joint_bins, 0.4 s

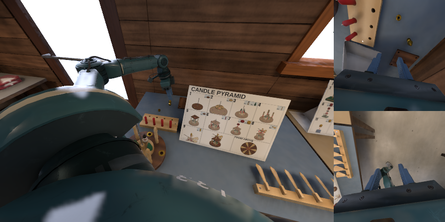R joints 124 93 -105 110 -85 110 52, 328 -472 280, -1 0 -100, -57 -82 1, 50. L joints 74 76 -78 83 97 -75 -42, 475 472 147, 17 -20 -96, 73 68 -1, 44. Torso joints 396. Base. Head 49 43. Camera 84 62 548, 48 55 -69, 75 -66 0

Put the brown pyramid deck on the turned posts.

128 128 128 128 128 128 128 115 127 94 116 93 113 172 208 102 129 128 128 128 128 128
